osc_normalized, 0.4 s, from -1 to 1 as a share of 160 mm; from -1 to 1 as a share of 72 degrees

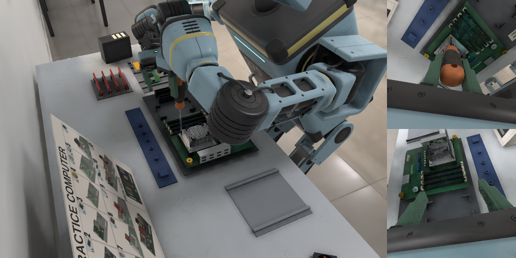R 397 -137 130, 0 82 -57, 100 1 0, 90. L 404 23 210, -1 1 -100, -87 -50 0, 32. Base. Camera 659 735 732, -29 -69 -66, -92 40 -2

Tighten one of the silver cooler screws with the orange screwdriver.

[0.000, 0.000, 0.000, 0.000, 0.000, 0.000, -0.64, -0.003, 0.005, -0.003, -0.002, 0.000, -0.098, 1.00, 0.000, 0.000, 0.000]
